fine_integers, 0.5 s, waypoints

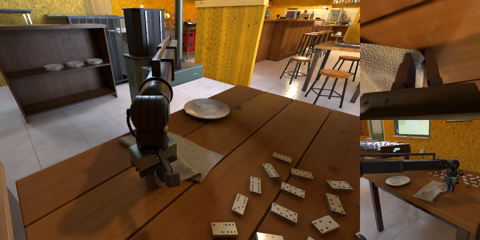R 645 -577 13, 0 -1 -100, -11 -99 1, 20. Camera 906 -750 359, -62 61 -50, 70 71 1
64496,-57675,1319,31281,-1744,4,1965

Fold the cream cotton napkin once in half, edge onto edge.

64629,-57277,1856,28744,-1610,-184,504
